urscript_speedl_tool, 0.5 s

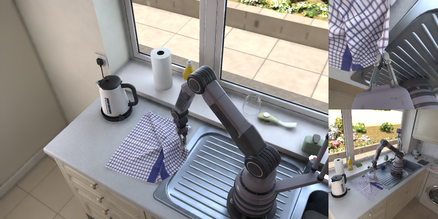R 7 1183 930, 5 100 -6, 91 -2 41, 3. Camera 1272, -5 71 70, 100 7 0

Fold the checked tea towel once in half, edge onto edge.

speedl(in_tool([0.026, -0.153, -0.178, 0.02, 0.08, 0.38]), a=5)
rq_move(239)
